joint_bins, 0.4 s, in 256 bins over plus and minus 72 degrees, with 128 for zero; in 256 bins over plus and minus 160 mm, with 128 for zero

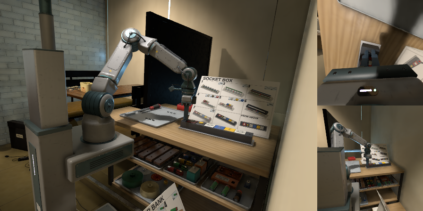R joints -20 35 -70 115 39 59 174, 422 -240 59, 0 0 -100, 89 46 0, 8. Torso joints 463. Base. Camera -367 -729 323, 74 64 -22, 66 -75 5

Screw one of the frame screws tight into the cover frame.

128 128 128 128 128 128 128 34 128 128 128 128
